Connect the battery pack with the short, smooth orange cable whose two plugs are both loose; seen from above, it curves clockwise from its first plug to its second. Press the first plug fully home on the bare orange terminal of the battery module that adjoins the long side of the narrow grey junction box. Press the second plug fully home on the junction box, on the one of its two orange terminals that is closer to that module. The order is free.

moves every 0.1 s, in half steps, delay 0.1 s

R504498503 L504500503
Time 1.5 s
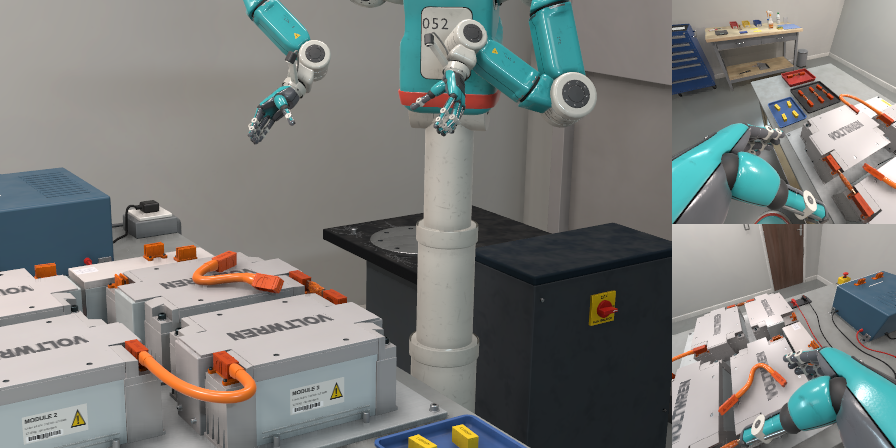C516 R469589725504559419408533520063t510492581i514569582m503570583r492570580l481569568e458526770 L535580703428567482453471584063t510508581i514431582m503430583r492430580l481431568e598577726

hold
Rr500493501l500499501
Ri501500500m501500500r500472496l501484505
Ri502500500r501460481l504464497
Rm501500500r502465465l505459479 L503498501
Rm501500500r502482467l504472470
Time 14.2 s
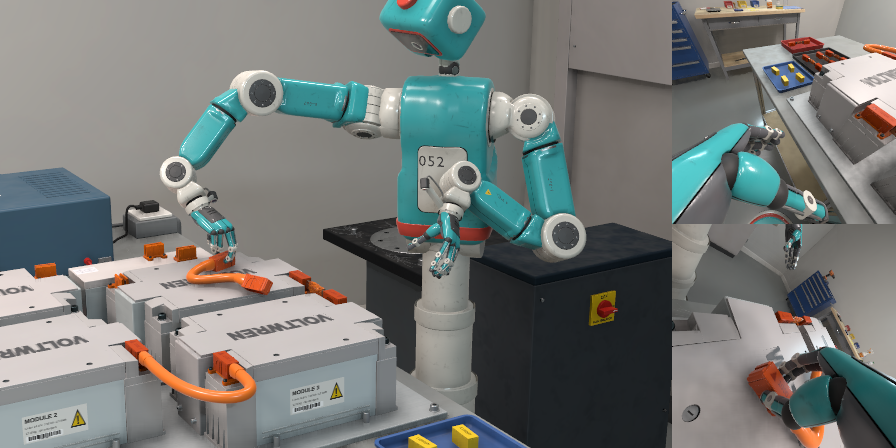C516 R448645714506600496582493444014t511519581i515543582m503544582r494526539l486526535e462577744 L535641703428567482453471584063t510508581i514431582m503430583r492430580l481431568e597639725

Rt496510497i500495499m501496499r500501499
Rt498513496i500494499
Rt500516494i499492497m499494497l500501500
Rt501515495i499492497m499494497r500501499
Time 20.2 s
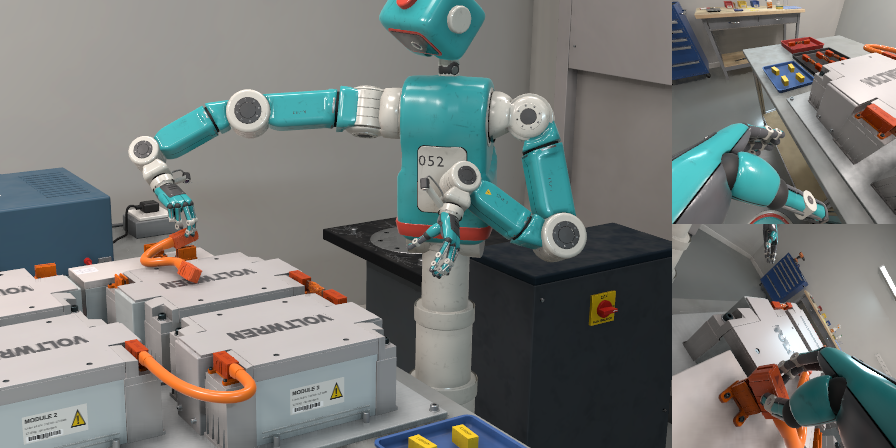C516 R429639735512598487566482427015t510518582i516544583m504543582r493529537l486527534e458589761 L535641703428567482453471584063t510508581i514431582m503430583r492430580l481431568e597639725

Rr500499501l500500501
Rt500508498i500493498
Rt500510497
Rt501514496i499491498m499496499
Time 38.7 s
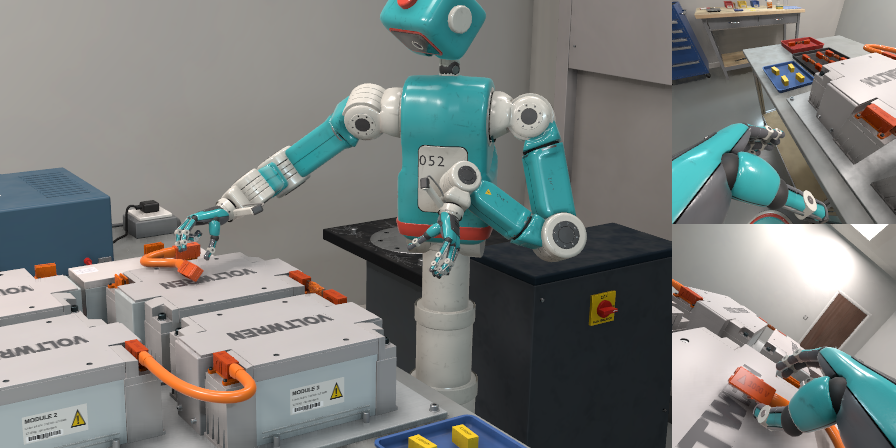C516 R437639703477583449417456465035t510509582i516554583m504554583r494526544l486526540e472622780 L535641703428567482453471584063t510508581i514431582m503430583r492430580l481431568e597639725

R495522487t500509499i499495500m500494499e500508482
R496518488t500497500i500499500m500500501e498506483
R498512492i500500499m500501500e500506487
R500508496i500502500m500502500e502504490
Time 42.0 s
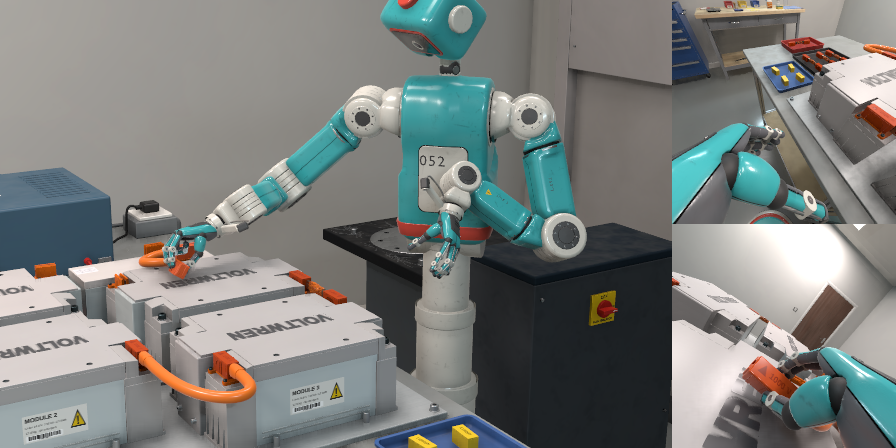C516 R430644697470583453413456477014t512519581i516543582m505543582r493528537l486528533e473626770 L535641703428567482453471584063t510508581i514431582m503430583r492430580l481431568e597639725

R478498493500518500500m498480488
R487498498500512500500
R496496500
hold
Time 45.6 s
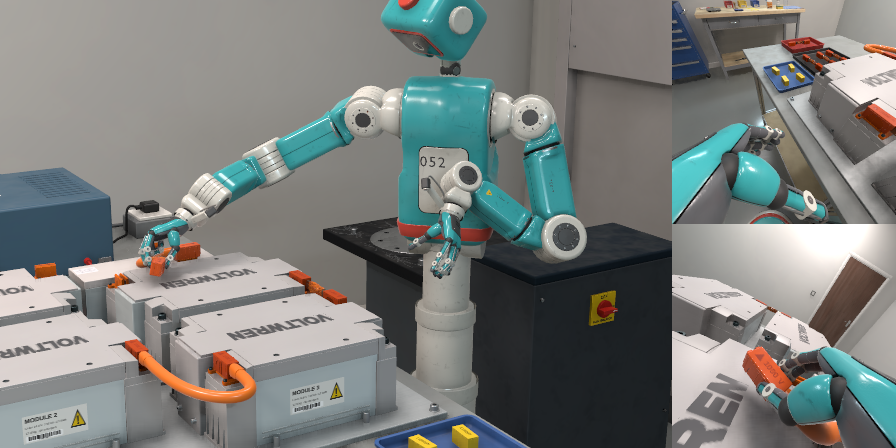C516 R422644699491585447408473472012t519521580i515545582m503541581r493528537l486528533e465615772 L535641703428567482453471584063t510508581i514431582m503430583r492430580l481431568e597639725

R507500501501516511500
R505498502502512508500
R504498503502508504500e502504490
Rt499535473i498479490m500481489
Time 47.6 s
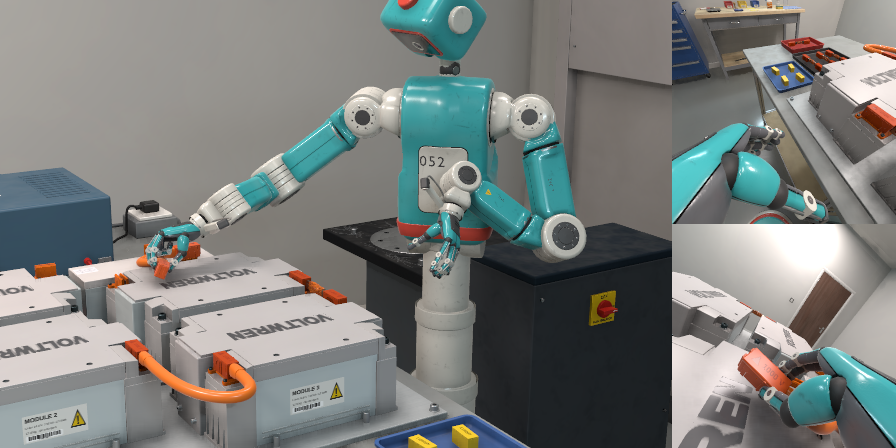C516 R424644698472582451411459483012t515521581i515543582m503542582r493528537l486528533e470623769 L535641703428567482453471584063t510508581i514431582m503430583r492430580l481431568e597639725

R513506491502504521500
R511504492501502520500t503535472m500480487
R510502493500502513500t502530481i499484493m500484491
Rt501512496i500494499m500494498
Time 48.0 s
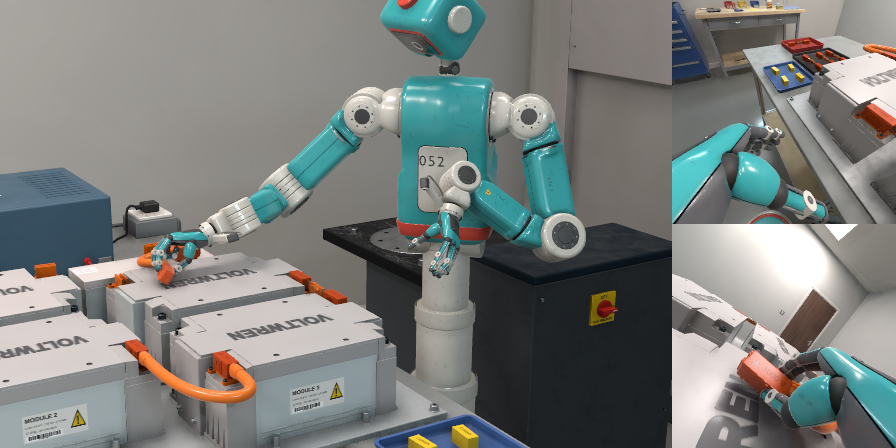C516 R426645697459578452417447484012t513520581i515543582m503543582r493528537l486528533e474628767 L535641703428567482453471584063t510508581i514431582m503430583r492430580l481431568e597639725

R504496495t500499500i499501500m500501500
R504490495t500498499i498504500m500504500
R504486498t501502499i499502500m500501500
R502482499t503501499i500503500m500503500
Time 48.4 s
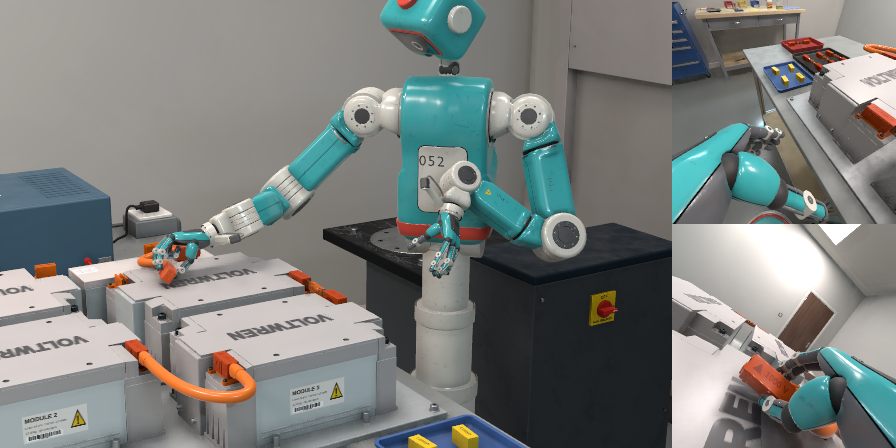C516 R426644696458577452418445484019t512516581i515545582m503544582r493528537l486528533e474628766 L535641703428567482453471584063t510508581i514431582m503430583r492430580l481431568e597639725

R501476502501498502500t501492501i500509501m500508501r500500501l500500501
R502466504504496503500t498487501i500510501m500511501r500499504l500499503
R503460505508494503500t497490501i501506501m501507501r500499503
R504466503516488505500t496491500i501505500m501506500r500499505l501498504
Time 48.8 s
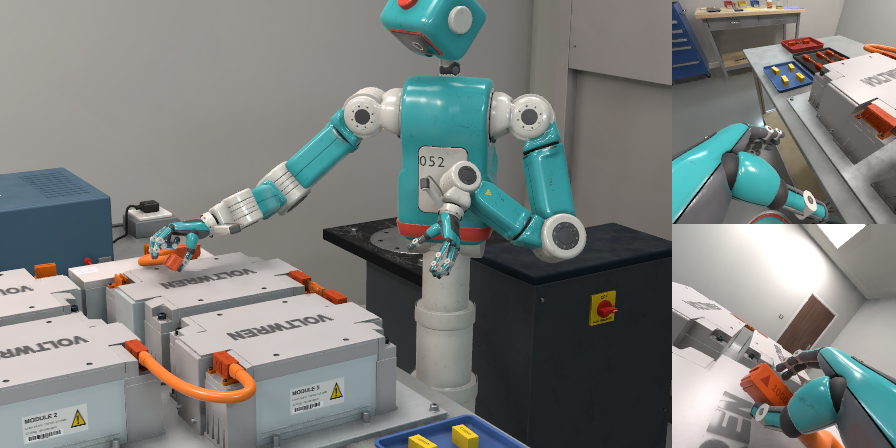C516 R426639696458578453419445481038t513505582i515553583m503553583r493528539l486527535e473627767 L535641703428567482453471584063t510508581i514431582m503430583r492430580l481431568e597639725

R504478500523482509500t497495500i501505500m501505500l500500502e472462508
R506488499525478509500t497497500r500499503l500500501
R506492499528478510500t497499500i500504500m500504500r500500501l500500501
R507492501530478509500t497502500m500502500r500500501l500499502
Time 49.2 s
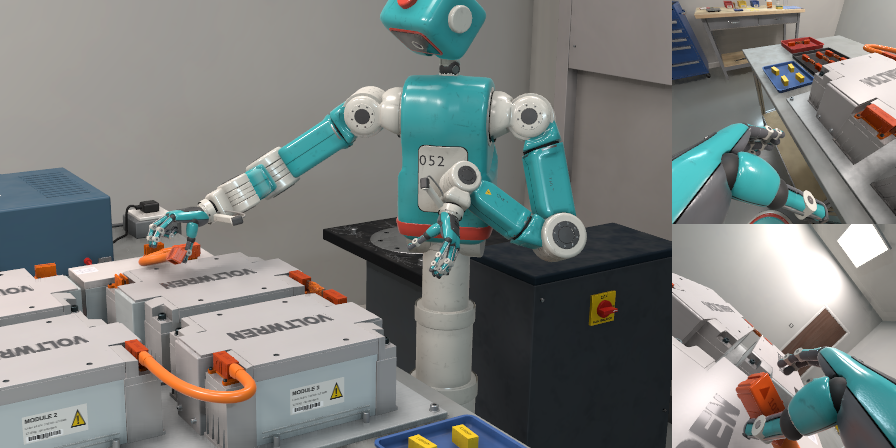C516 R427636695459582461425445463052t510496582i516558583m504558583r493527543l486527537e467620768 L535641703428567482453471584063t510508581i514431582m503430583r492430580l481431568e597639725

R505492502530476509500t498503500i500502500m500502500
R505494502530476509500t498504500
R504494500530476509500i500502500m500502500
R506492499530476509500t499503500m500502500
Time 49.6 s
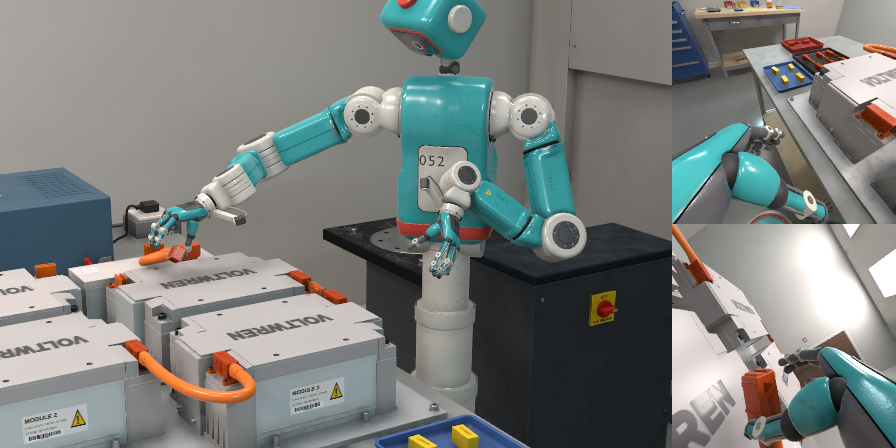C516 R428635695459587472437451440053t509497582i516561583m504560583r493527543l485526539e463612769 L535641703428567482453471584063t510508581i514431582m503430583r492430580l481431568e597639725

R507492501529476512500t499501500i500503500m500503500
R507494501529476512500m500502500
R507494501530476509500i500502500m500502500
R507492501530476509500t498500501
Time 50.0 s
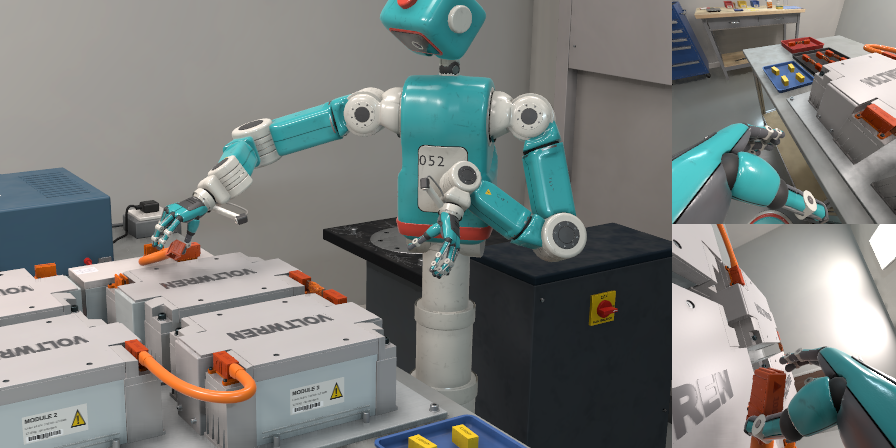C516 R428634695456588484452462421055t511498582i516564583m504563583r493527543l485526539e460605768 L535641703428567482453471584063t510508581i514431582m503430583r492430580l481431568e597639725

R507494501530476509500t497498501i500502500m500502500
R507494501530476509500
R507494501531476511500t496498500i500502500m500503500
R509494500529476512500m500502500
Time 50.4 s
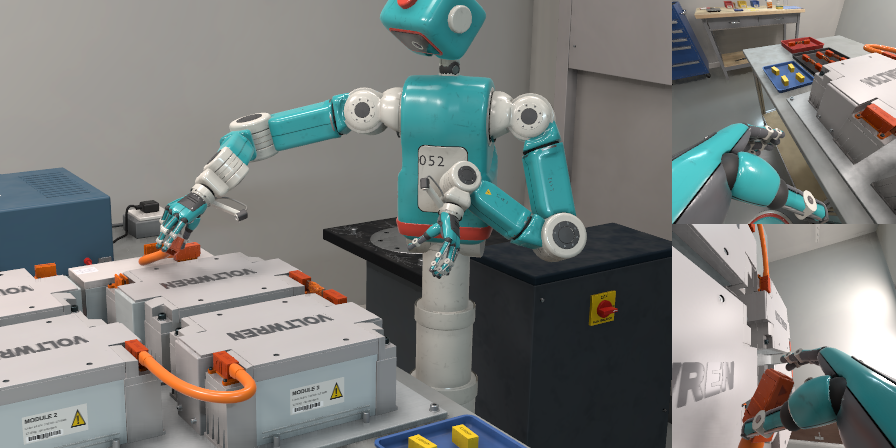C516 R429633695452588495469478407060t511496582i516566583m504565583r493527543l485526539e459602766 L535641703428567482453471584063t510508581i514431582m503430583r492430580l481431568e597639725

R509494500528476510500t496498499i500502500m500502500
R507494501528478510500
R506494499527480508500t496498499m500501500
R507496501522484507500m500501500
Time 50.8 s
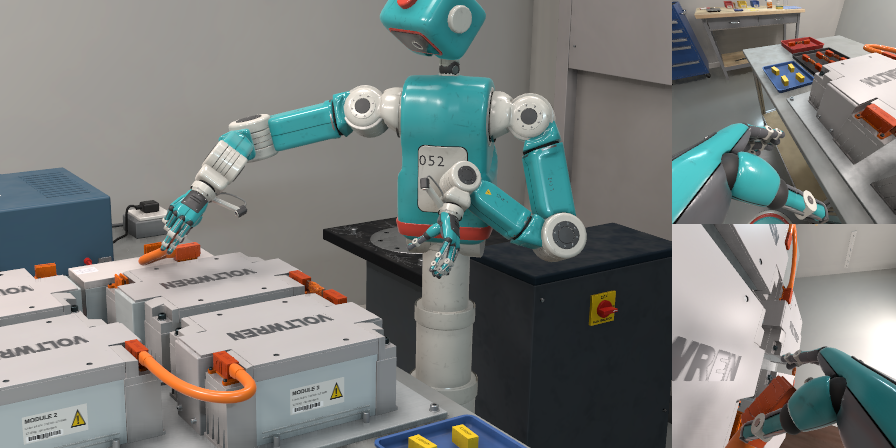C516 R430632694446584504486496401063t511494582i516567583m504567583r493527543l485526539e459601764 L535641703428567482453471584063t510508581i514431582m503430583r492430580l481431568e597639725

R505496502513488504500
Rt501500501
Rt502501501
hold
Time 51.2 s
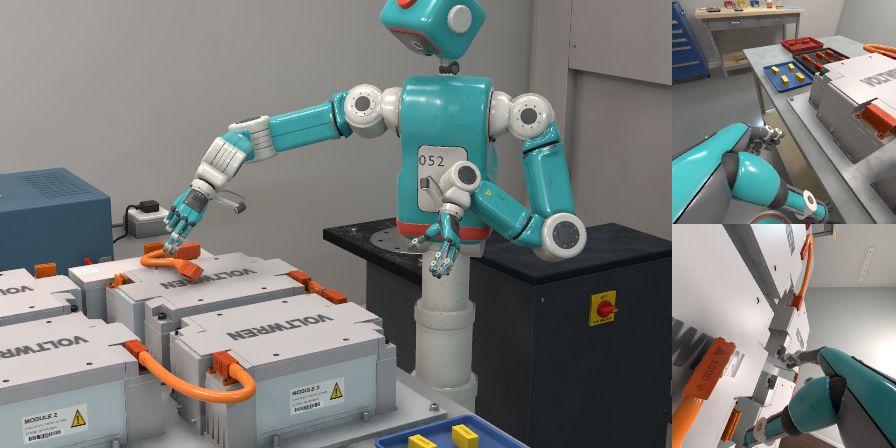C516 R430632694443582508493504400063t508493581i516567583m504568583r493527543l485526539e459602762 L535641703428567482453471584063t510508581i514431582m503430583r492430580l481431568e597639725

hold
Rt501500500
L503504501
R504496503e500510496 L503510501e497512499
Re498516496 L504518503e495522498
Re497522495 L501526502e494530497
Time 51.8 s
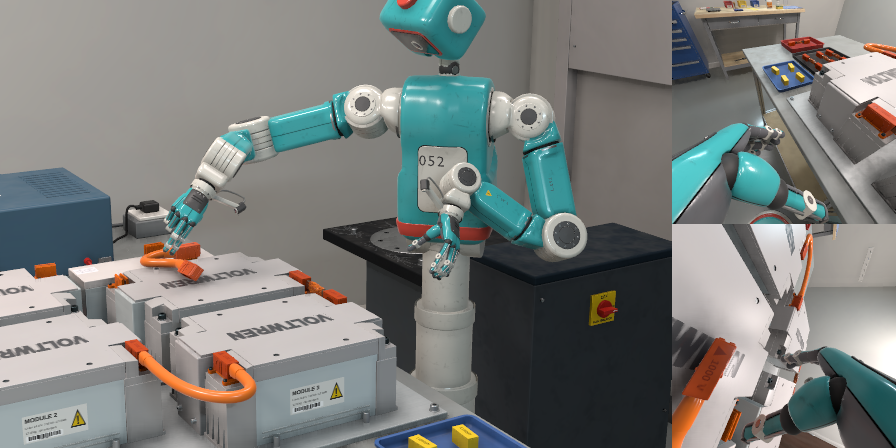C516 R430632694443582508493504400063t510494582i516567583m504568583r493527543l485526539e459602762 L535642703428567482453471584063t510508581i514431582m503430583r492430580l481431568e597639725

Re497524495 L501530502e496532497
Re497528495 L501536502e496538497
Re498532492 L503540501e496542497
R504496503501500502500e497534490 L503542501e495544496
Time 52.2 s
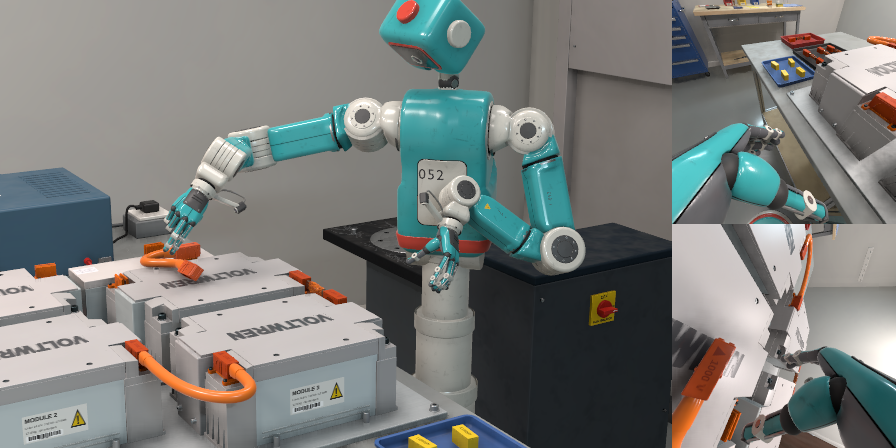C516 R430632694444582508492504400063t510494582i516567583m504568583r493527543l485526539e459607762 L535649703428567482453471584063t510508581i514431582m503430583r492430580l481431568e597646725

Re499536489 L501540502e494544497
R501498502e499536489 L501540502e495542498
Re499534489 L501538502e497538499
Re499530489 L503534501502500499500e497534499
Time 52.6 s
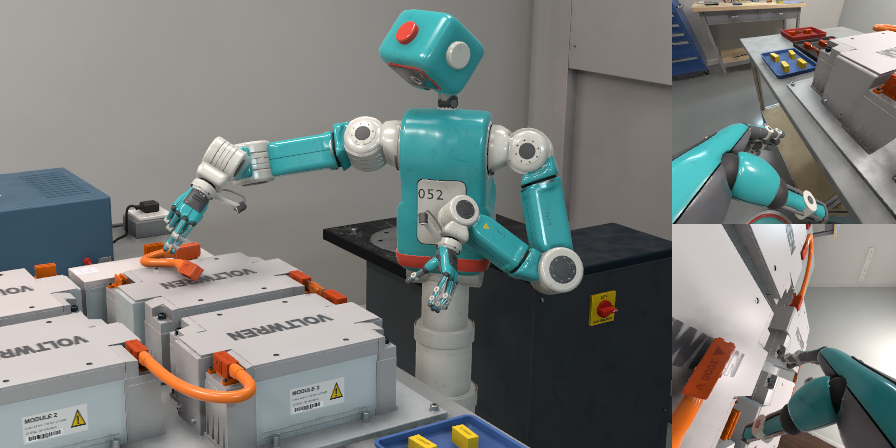C516 R430632694443582508492505400063t510494582i516567583m504568583r493527543l485526539e458614760 L534658702428567482453471584063t510508581i514431582m503430583r492430580l481431568e597655725

R504500503e499526489 L503528501e496528497
Re500522491 L503522501e499520498
L501514502e499512498
Le499506498
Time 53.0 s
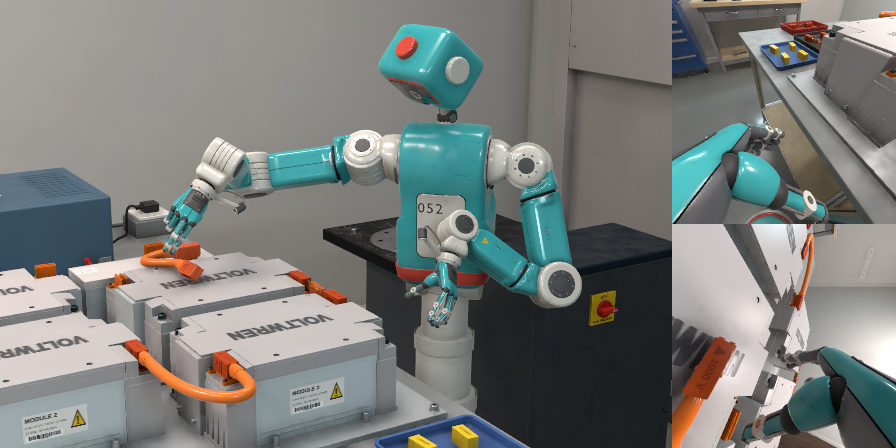C516 R430632694443582508492505400063t510494582i516567583m504568583r493527543l485526539e458619759 L534664702428567483453471583063t510508581i514431582m503430583r492430580l481431568e596661725

hold
L504500503
hold
hold
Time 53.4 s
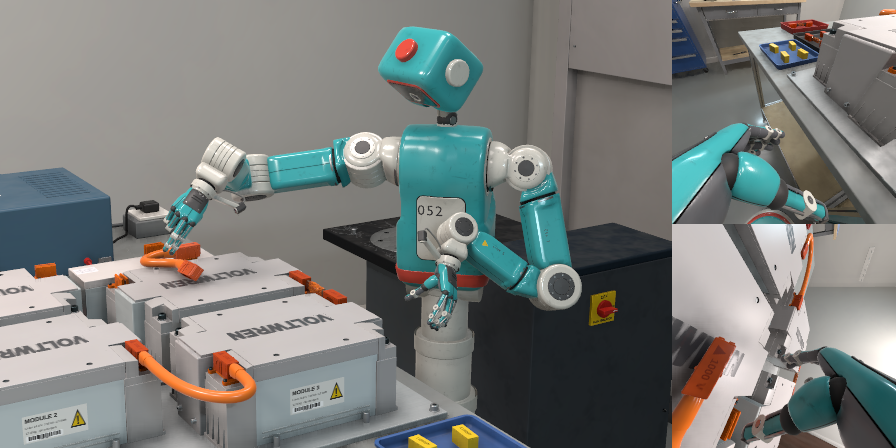C516 R430632694443582508492504400063t510494582i516567583m504568583r493527543l485526539e458619758 L534665702428567483453471583063t510508581i514431582m503430583r492430580l481431568e596662725

R504500503
R508502507497494499500
R514504513494486501500t500499500i500502499m500501500
R522508520491476500500
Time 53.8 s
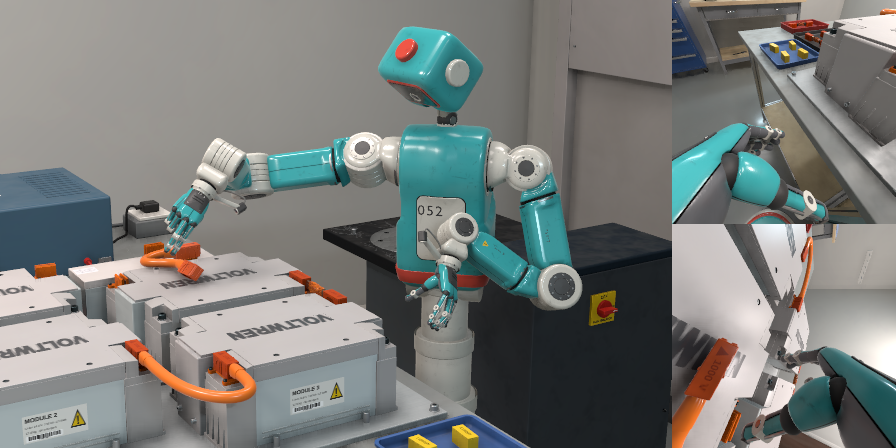C516 R431633695443582504497503400063t510494582i516567583m504568583r493527543l485526539e458617762 L534665702428567483453471583063t510508581i514431582m503430583r492430580l481431568e596662725

R528510524488470499500t500499500m500502500
R533510524488466499500t500499500i500503499m500501500
R531512525490468498500
R524518519492474497500
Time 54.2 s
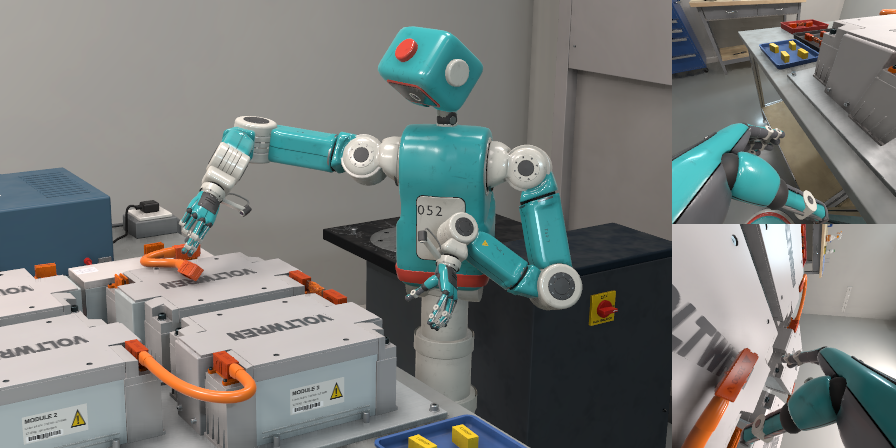C516 R436635698444582487517496402063t510493581i516567583m504570583r493527543l485526539e459604772 L534665703428567483453471583063t510508581i514431582m503430583r492430580l481431568e597662725

R514524513493482499500
R505528506
R503530501
R502526499
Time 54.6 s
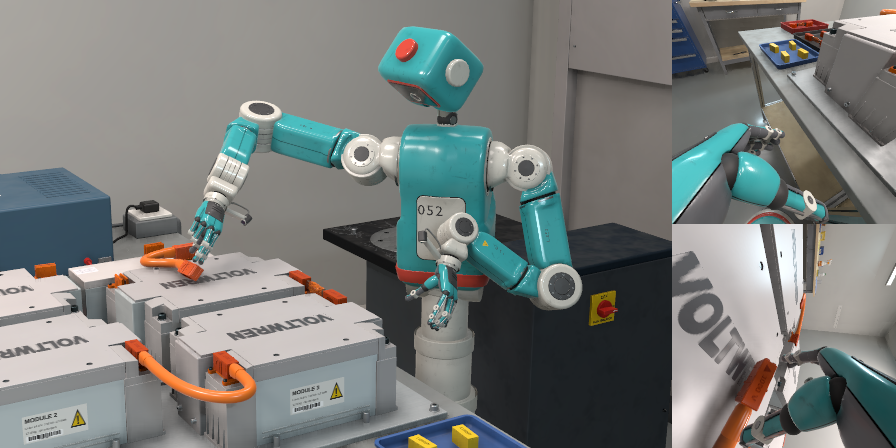C516 R438640700446581478527492404063t510492581i516568583m504570583r493527543l485526539e461598775 L534665702428567483453471583063t510508581i514431582m503430583r492430580l481431568e596662725

R503520501t500503501i500498500m500497500
R501510502t500512503i500497501m500495501
R500502500t500503501i500499500m500497500
Rt500512502i500498501m500495501l501500499
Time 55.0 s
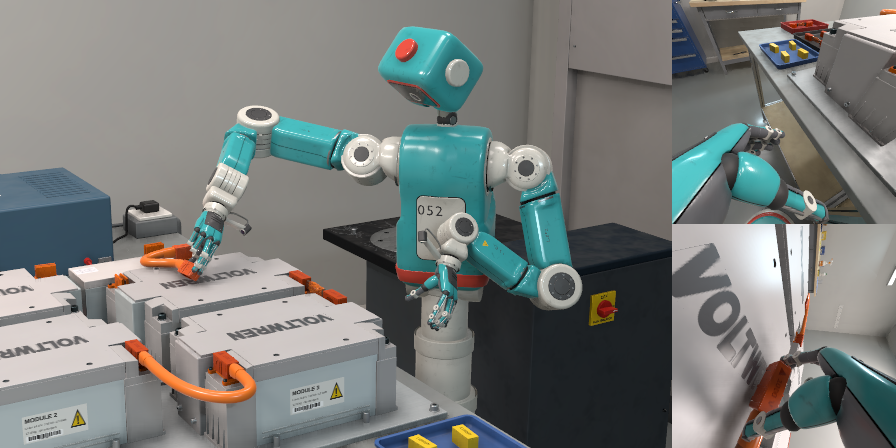C516 R438644700446581478527492404057t510498583i516565584m504566583r493527543l485526539e460600774 L534665702428567483453471583063t510508581i514431582m503430583r492430580l481431568e597662725

Rt501523500i499491502m500490500r500500498l501500498
Rt502533497i499486502m500485499
Rt500490498i500504499m500503499r500500501l500500501
Rt500487497i500505498m500505499r500500501l500500501
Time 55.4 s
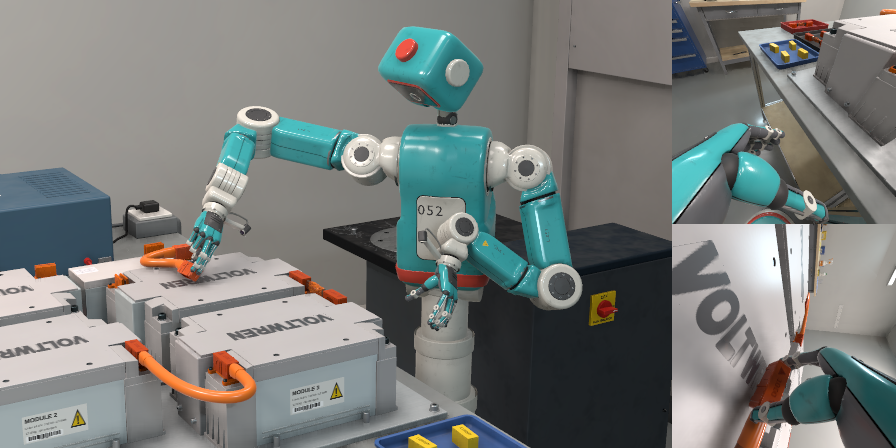C516 R438643700446581478527492404045t510507584i516562584m504562584r493527542l486526538e460601774 L534665703428567483453471583063t510508581i514431582m503430583r492430580l481431568e597662725

Rt500482496i500507497
Rt500489497i500504498
Rt500498500i500502499m500501500
Rt500502501m500499500
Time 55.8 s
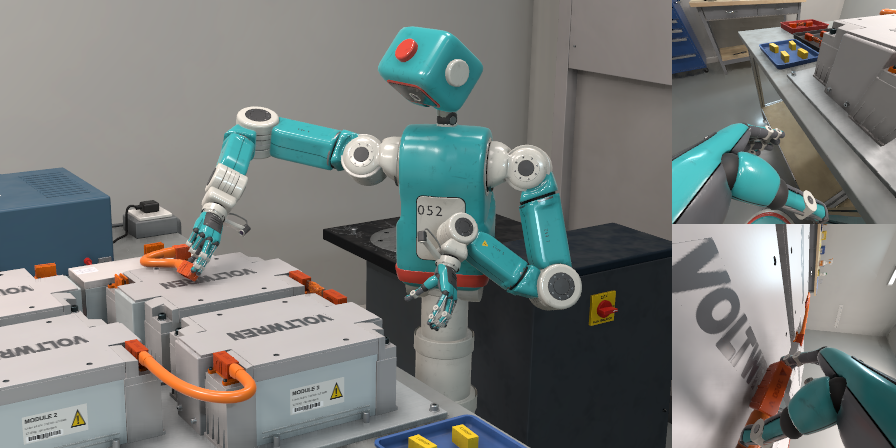C516 R437644699446581478527493404063t510492581i515565583m504567583r494527543l486526539e460601774 L534665702428567483453471583063t510508581i514431582m503430583r492430580l481431568e596662725

Rt500503501
R500498500
R494500501
R488500502
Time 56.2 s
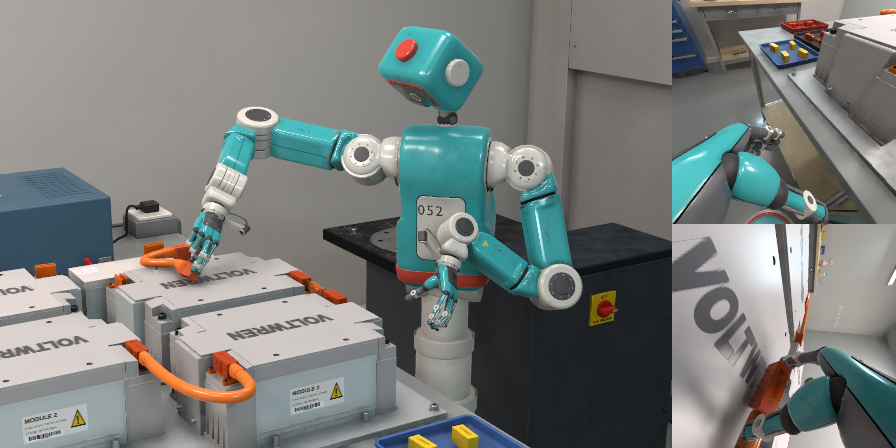C516 R437644699446581478527492404060t510495582i515564584m504567583r494527543l486526539e460601774 L534665702428567483453471583063t510508581i514431582m503430583r492430580l481431568e597662725

R483498502
R479496504
R476496506i500501499
R475498508t499500500i500500499
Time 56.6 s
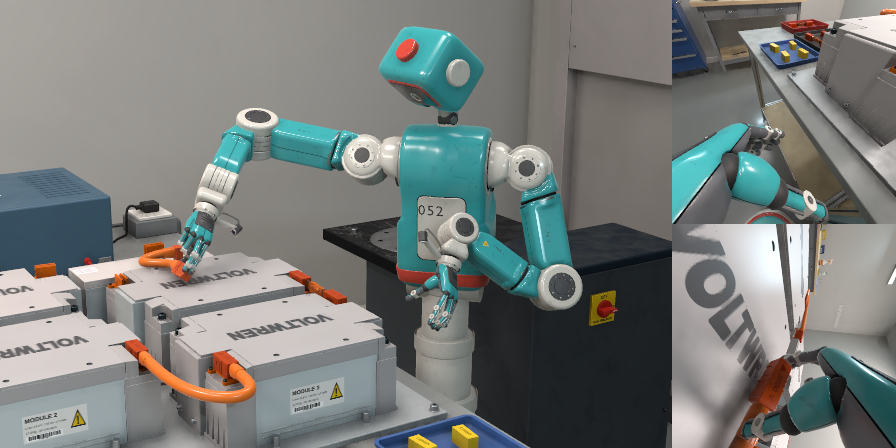C516 R433643699446581478527492404061t512496582i516567583m504567583r494527543l486526539e459601773 L535665702428567483453471583063t510508581i514431582m503430583r492430580l481431568e596662725

R475498508t497499500i500499499
R473498509500500500500i500498499
R475500508t494496499i500498500m500499501
R480500508t495504500i500495502m500494501
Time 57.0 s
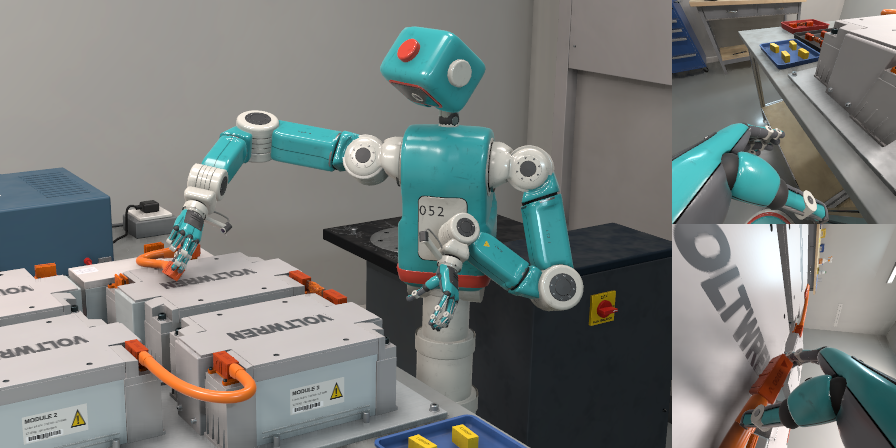C516 R428643699446582478527492404061t516501583i516572581m504571582r494527543l486526539e459603773 L535665702428567483453471583063t510508581i514431582m503430583r492430580l481431568e596662725

Rt495513500i499490504m500488501r500500498l500500499
R492502506t495517499i499486504m500485500l500500498
Rt494514500i499485505m501490500l501500498
Rt494508500i499486505m501496500r500500498
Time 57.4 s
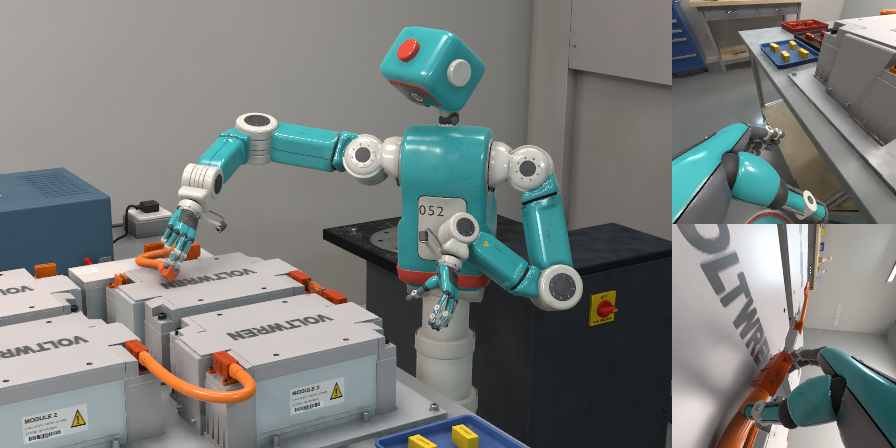C516 R427642700446582478527492404054t518504583i516575580m503561583r494527542l486526538e459603772 L535665703428567483453471583063t510508581i514431582m503430583r492430580l481431568e596662725

Rt493505499i499487504m501499500l501500498
R497502504t493501499i499489504m501502500r500500498
R494500505504496503500t493500500
R491498505507494505500t493501500r500501499l500501500
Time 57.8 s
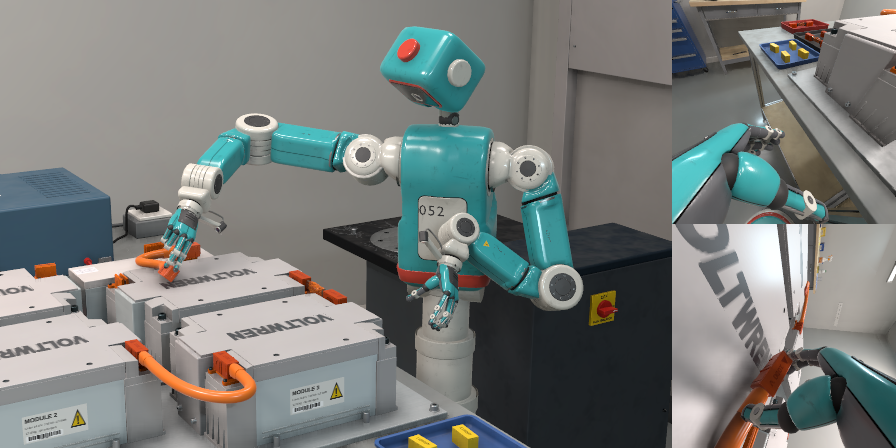C516 R427642700446582478527492404055t518502583i517575580m503561583r494527540l487526536e459604772 L535665702428567483453471583063t510508581i514431582m503430583r492430580l481431568e596662725

R488496504511492508500t492501500r500501501
R485494506514490510500t491500500l500501501
R480494510512490510500r500500502l500500502
R478496514508492507500t493499500i500490503
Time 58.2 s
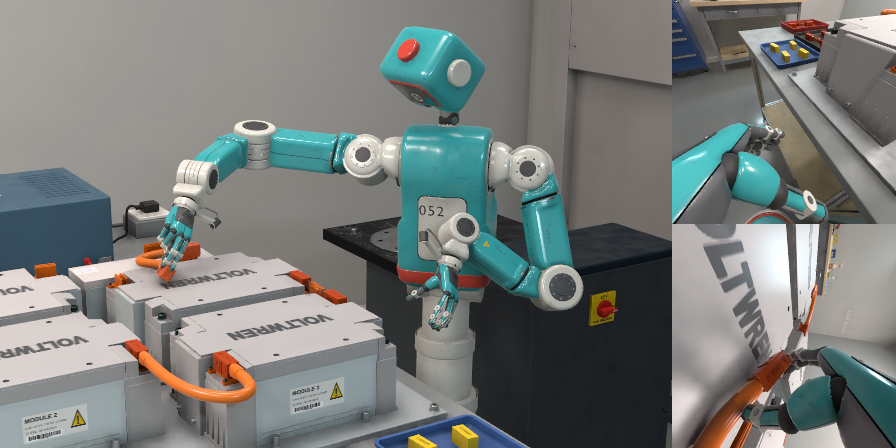C516 R424641699443580482532501405056t514503583i516575580m503562583r494527540l486527536e458606771 L535665702428567483453471583063t510508581i514431582m503430583r492430580l481431568e596662725

R478496518505494506500t498493500m501505500
R478498518505496504500i500492502r500500501l500500501
R477500516505498502500i500493501r500500501l500500501
R478500514505498502500i500493501m500501500
